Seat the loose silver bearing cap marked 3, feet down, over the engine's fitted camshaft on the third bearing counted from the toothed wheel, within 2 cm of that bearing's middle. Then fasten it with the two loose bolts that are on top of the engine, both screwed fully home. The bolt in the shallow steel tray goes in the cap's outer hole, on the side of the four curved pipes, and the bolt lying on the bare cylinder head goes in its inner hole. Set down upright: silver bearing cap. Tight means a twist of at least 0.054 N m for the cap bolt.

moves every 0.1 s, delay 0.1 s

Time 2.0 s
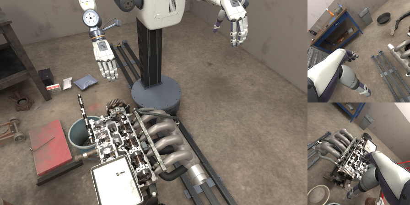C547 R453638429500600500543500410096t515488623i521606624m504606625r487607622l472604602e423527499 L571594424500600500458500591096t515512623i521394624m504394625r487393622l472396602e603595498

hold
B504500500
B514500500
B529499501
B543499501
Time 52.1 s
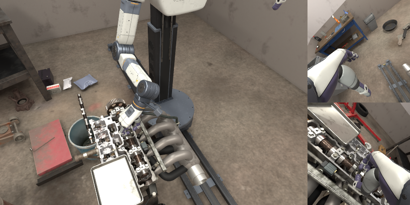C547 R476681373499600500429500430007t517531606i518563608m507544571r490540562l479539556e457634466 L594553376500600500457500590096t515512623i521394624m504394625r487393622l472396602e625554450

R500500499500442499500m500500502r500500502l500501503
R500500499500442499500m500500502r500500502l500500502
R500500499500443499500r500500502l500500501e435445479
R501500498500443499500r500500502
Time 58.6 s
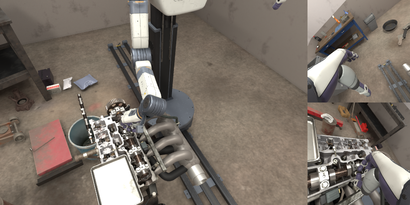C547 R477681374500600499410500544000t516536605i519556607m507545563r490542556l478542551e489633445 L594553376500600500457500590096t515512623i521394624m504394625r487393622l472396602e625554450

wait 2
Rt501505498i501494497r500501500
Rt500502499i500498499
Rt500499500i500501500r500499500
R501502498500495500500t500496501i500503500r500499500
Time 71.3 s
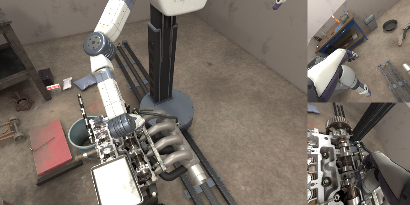C547 R478682373500600500531500595000t518535605i519557607m506544573r490540564l479539558e450601417 L594553376500600500457500590096t515512623i521394624m504394625r487393622l472396602e625554450

R499501498500548500500t500501500i500497499m500500497r500500497
R498501498500556500500t500501500m500500497r500500497l501501498
R498501499500557500500i501496498m500500497l500500498
R498501499499558499500t500504499i501495498m500500497r500500497l500500498e456491534
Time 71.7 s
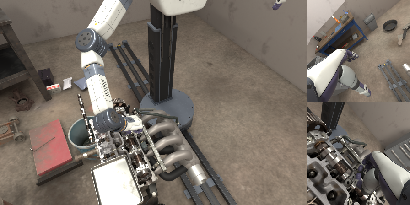C547 R477682372499600500587501550000t517535605i519557607m506544569r490540561l479539555e437601427 L594553376500600500457500590096t515512623i521394624m504394625r487393622l472396602e625554450

R498501499499558499500t501503499m500500497r500501498l500501498
R498501499500558500500
R498501500500552499500
R499501501499539499500r499501499e478478512
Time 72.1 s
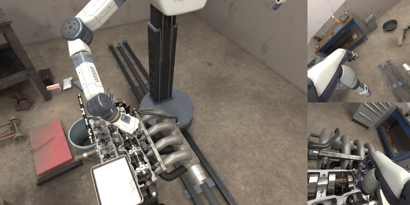C547 R477682372499600501596501473000t517535605i519556607m506544566r491541559l479540553e422594439 L594553376500600500457500590096t515512623i521394624m504394625r487393622l472396602e625554450

R499501501499528500500
R499502501500524500500t501505499i501494498
R499502502500523500500t501506498m500501499r500501499l500501499
R500502502500523500500
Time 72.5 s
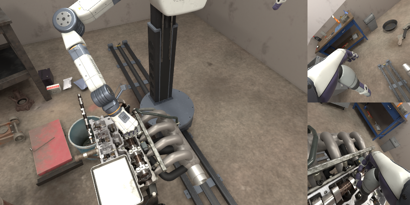C547 R476681372499600500579501439000t517535606i519555607m506544565r490542558l479541553e417587440 L594553376500600500457500590096t515512623i521394624m504394625r487393622l472396602e625554450

R501502502500522499500t501507497i501493496m500501498r500501498l500501499e496505511
R501502502500522499500e498521523
R501502502500522500500
R501502502500522501500
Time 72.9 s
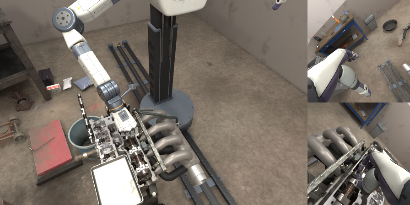C547 R476681372500600500556500417000t516535606i519555607m506545564r490542557l478542552e416592446 L594553376500600500457500590096t515512623i521394624m504394625r487393622l472396602e625554450

R501502502500527501500
R501503502500539500500
R501503502500551500500
R500502502500557501500
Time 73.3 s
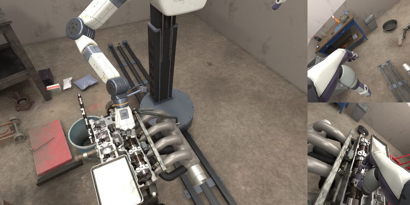C547 R476681372501600500507500400000t516535606i519555607m506545564r490542557l478542552e426612461 L594553376500600500457500590096t515512623i521394624m504394625r487393622l472396602e625554450

R501502502500558501500t503508497m500500499r500501499l500500499
R502502502500558501500
R502502501500558501500e571536494
R503502501500558501500
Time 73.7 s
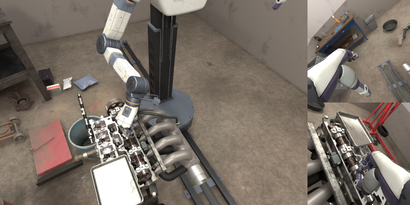C547 R475681373501600500431500427000t516535606i519555607m506545563r490543556l478542551e453632466 L594553376500600500457500590096t515512623i521394624m504394625r487393622l472396602e625554450

R503502500500557501500
R503502499501558500500e564507469
R503502499501557500500
R503502498501557500500
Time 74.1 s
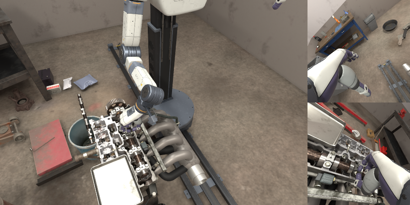C547 R476681374501600499400501500000t516535606i519555607m506545563r490543556l478542551e478636455 L594553376500600500457500590096t515512623i521394624m504394625r487393622l472396602e625554450

R503502498501551501500t504508497i501494497
R503502498501530501500
hold
hold
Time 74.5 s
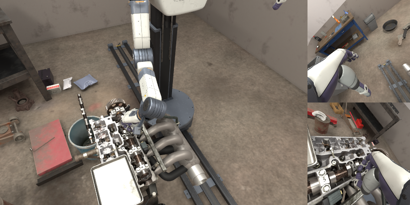C547 R477681374499600499411500546000t517536606i519556608m506545563r490543556l478542551e489633445 L594553376500600500457500590096t515512623i521394624m504394625r487393622l472396602e625554450

hold
Rt502504498i501495498
Rt500501500i500499500
R500502498t500498500i500501500
R500502498501496499500t500496501i500504500
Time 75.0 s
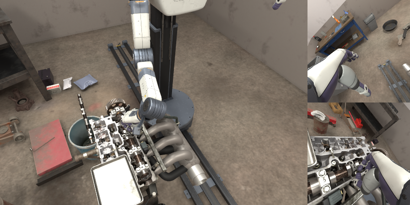C547 R477681374499600499411500545000t517536606i518557608m506545563r490543556l478542551e490633445 L594553376500600500457500590096t515512623i521394624m504394625r487393622l472396602e625554450

R499502499501477499500t500495500i499505500e481506515
R499501500500456500500t500497500
R498500501500445500500i499503500m500499502r500499502l500499501
R499499501500443500500m500499506r500498504l500498504e446503535
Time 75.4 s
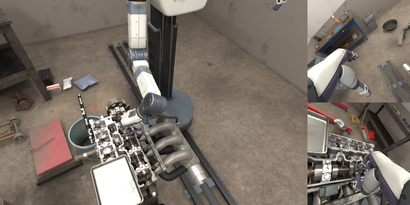C547 R476682373500600500400500495006t517532606i518562608m506545563r490543556l478542551e478636455 L594553376500600500457500590096t515512623i521394624m504394625r487393622l472396602e625554450

R499500500500443500500i500501500r500497505l501497504
R500501499500443500500m500500506r500499506l501499505
R500500499500443499500m500500506e432480519
R500499499500443499500r500500504l500500503
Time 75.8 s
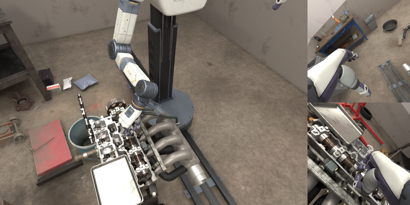C547 R476682373499600501435500424006t517532606i518563608m507544571r490541563l479539557e452632466 L594553376500600500457500590096t515512623i521394624m504394625r487393622l472396602e625554450

R499499499500443499500
R500500498500442499500m500500501r500500502l500500502e433449488
R501500498500443498500m500500501r500500501
R501499498500445498500
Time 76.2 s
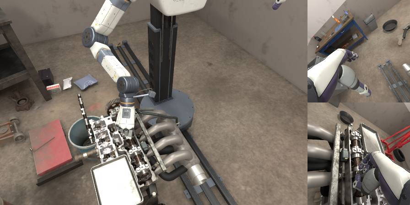C547 R477682373499600501511501401006t517532606i518563608m507544574r490541566l478539559e426613461 L594553376500600500457500590096t515512623i521394624m504394625r487393622l472396602e625554450

R500498498499456499500
R498498498499469499500
R499499499500476499500
R499499498500478499500
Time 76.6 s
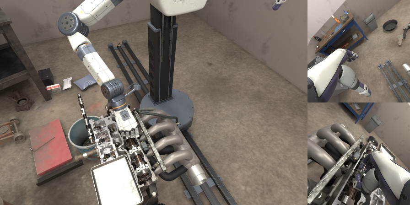C547 R477682373499600500559500419006t517532606i518563608m507544574r490540566l478539559e417593446 L594553376500600500457500590096t515512623i521394624m504394625r487393622l472396602e625554450

R498499498500478499500
R498499498500478500500
R500499499500477500500
R502500500501477500500
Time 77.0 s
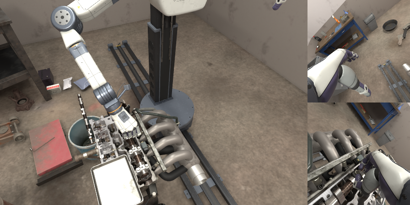C547 R476682372499600500582501442006t517532606i518563608m507544574r490540566l478539559e418587439 L594553376500600500457500590096t515512623i521394624m504394625r487393622l472396602e625554450

R502500500500477499500
R501500500500474499500
R501500500500461500500
R502500500500449500500
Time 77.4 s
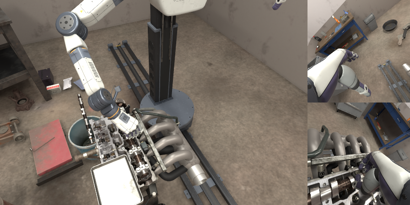C547 R477682372500600500598500480006t517532606i518563608m507544574r490540566l478539559e422594438 L594553376500600500457500590096t515512623i521394624m504394625r487393622l472396602e625554450

R502500500500444500500
R502500501500443500500
R501500501501442501500
R501500501501442501500
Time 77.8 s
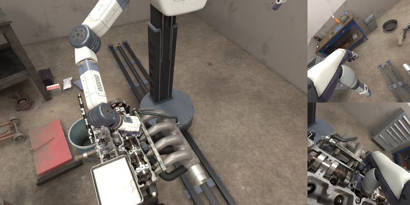C547 R478682373501600499582499557006t517532606i518563608m507544574r490540566l478539559e438601426 L594553376500600500457500590096t515512623i521394624m504394625r487393622l472396602e625554450

R500500501500443502500
R500500501500448502500
R499499500500468502500
R499500499500488501500
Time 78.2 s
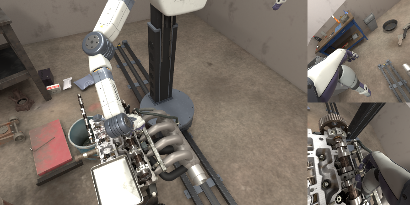C547 R478682373501600500528500596006t517532606i518563608m507544574r490540566l478539559e450602417 L594553376500600500457500590096t515512623i521394624m504394625r487393622l472396602e625554450

R498500500500498501500
hold
hold
hold
Ri500498500
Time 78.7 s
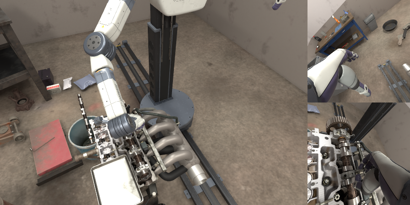C547 R478682373500600500526500596006t517532606i518563608m507544574r490540566l478539559e451601416 L594553376500600500457500590096t515512623i521394624m504394625r487393622l472396602e625554450

Rt500505501i500495500
R500501500
Ri501495500
Rt501499500i501495500
R500500500500501500500t501499498i501498498
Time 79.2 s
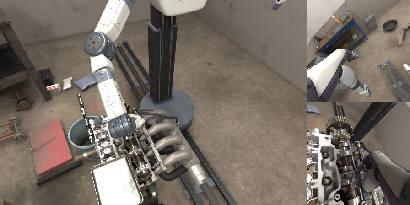C547 R478682373500600500526500596000t517535607i519558609m507544574r490540566l478539559e451602416 L594553376500600500457500590096t515512623i521394624m504394625r487393622l472396602e625554450

R500500500500505500500t501502497i501496497m500500498r500500498l501500498
R500501499500523500500t501505496i501495496m500500497r500500497e488498506
R500501498500543500500t500502499i500498499m500500497l501500497
R499501498500554500500t500502500i500497499m500500497r500500497
